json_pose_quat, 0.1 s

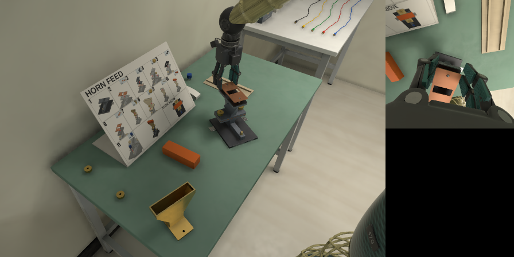R 609 -526 181, 0 0 -100, -82 -57 0, 57. Base. Camera 597 354 781, 11 -70 -70, -99 -17 1
{"arm": {"position": [0.609, -0.526, 0.181], "rotation": [0.001, -0.886, 0.463, 0.002], "gripper": 0.057}, "base": [0.000, 0.000, 0.000]}

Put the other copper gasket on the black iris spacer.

{"arm": {"position": [0.609, -0.526, 0.176], "rotation": [0.002, -0.886, 0.463, 0.003], "gripper": 0.047}}
